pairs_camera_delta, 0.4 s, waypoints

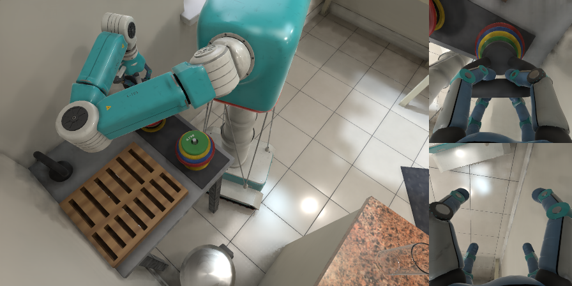R 90 -447 1376, -2 47 88, -22 -86 45, 109, tips 0 -61 123, 61 0 123, 0 62 124, -61 0 123. L -257 -203 880, -2 47 88, -88 41 -24, 27, tips 0 18 122, 18 0 122, 0 -22 122, -22 0 122. Base. Camera 1670, 2 -47 -88

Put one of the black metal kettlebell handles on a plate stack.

R: position x=+0 y=+0 z=+0 rotation rx=+0.0 ry=-0.1 rz=+0.0 grip=-1 thumb thumb_x=+0 thumb_y=+0 thumb_z=+0 index index_x=+0 index_y=+0 index_z=+0 middle middle_x=+0 middle_y=+0 middle_z=+0 ring ring_x=+0 ring_y=+0 ring_z=+0 | L: position x=+1 y=-2 z=-2 rotation rx=-0.3 ry=+7.9 rz=+14.8 grip=-15 thumb thumb_x=-1 thumb_y=-23 thumb_z=-14 index index_x=-29 index_y=+1 index_z=-20 middle middle_x=-3 middle_y=+32 middle_z=-20 ring ring_x=+33 ring_y=+1 ring_z=-22 | base forward=+0 left=+0 turn_left=+0.0
